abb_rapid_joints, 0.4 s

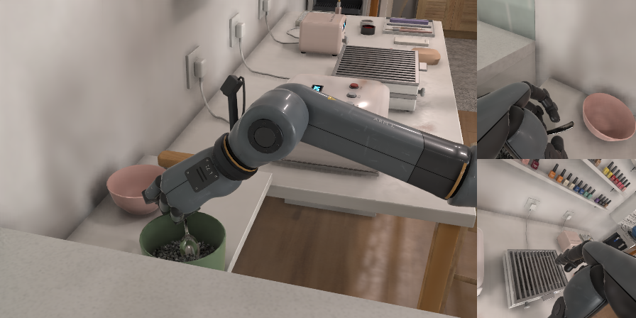R joints 105 37 -70 74 -105 84 -120, 602 68 332, 0 0 -100, 100 0 0, 96, tips 17 -13 122, 29 106 124, 6 107 125, -18 107 121. L joints -4 51 40 73 39 -61 66, 413 814 82, 63 -16 -76, -1 -98 20, 9, tips 17 -28 107, 26 -65 109, 6 -44 75, -13 -40 67. Torso joints 605. Camera -210 1057 516, 77 -42 -49, -48 -88 0
T_ROB_R: MoveAbsJ [105.3,36.7,-70.1,73.6,-105.2,84.2,-120.2], vmax, fine, tool0;
T_ROB_R: g_MoveTo 96.0;
T_ROB_R: Set_thumb [16.8,-12.6,122.0];
T_ROB_R: Set_index [29.1,105.9,123.5];
T_ROB_R: Set_middle [5.6,106.9,124.6];
T_ROB_R: Set_ring [-18.0,106.8,121.1];
T_ROB_L: MoveAbsJ [-3.9,50.7,39.9,72.9,39.1,-60.6,66.2], vmax, fine, tool0;
T_ROB_L: g_MoveTo 9.2;
T_ROB_L: Set_thumb [17.4,-28.5,107.3];
T_ROB_L: Set_index [25.6,-64.6,108.8];
T_ROB_L: Set_middle [5.6,-43.7,74.7];
T_ROB_L: Set_ring [-13.1,-40.1,66.8];
Set_torso [605.0];

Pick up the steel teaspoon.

T_ROB_L: g_MoveTo 5.8;
T_ROB_L: Set_thumb [17.4,-32.5,107.3];
T_ROB_L: Set_index [25.6,-60.6,108.8];
T_ROB_L: Set_middle [5.6,-43.9,74.2];
T_ROB_L: Set_ring [-13.3,-40.1,67.0];
